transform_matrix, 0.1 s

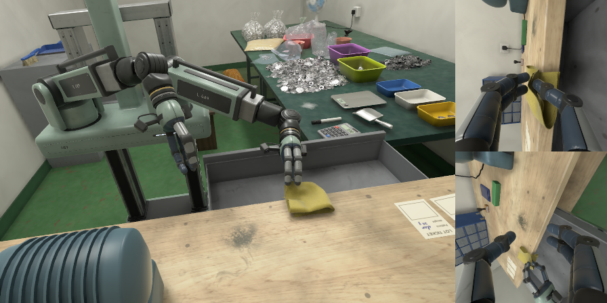R 499 243 1015, 62 25 -74, -69 -28 -67, 50, tips 0 -34 146, 12 33 147, -12 33 147. L 512 478 925, 95 -26 -17, -18 1 -98, 5, tips 0 11 145, 12 -10 146, -12 -12 146. Camera 1004 300 1369, -83 5 -55, 12 99 -9
right matrix: 0.371 -0.691 0.621 0.499 -0.929 -0.278 0.246 0.243 0.003 -0.668 -0.744 1.015; gripper: 0.050; thumb: 0.000 -0.034 0.146; index: 0.012 0.033 0.147; middle: -0.012 0.033 0.147
left matrix: -0.255 -0.176 0.951 0.512 -0.966 0.005 -0.258 0.478 0.040 -0.984 -0.171 0.925; gripper: 0.005; thumb: 0.000 0.011 0.145; index: 0.012 -0.010 0.146; middle: -0.012 -0.012 0.146

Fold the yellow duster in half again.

right matrix: 0.371 -0.691 0.621 0.499 -0.929 -0.278 0.246 0.243 0.003 -0.668 -0.745 1.015
left matrix: -0.255 -0.177 0.951 0.511 -0.966 0.006 -0.258 0.478 0.040 -0.984 -0.172 0.929; gripper: 0.018; thumb: 0.000 0.019 0.145; index: 0.012 -0.017 0.147; middle: -0.012 -0.017 0.146
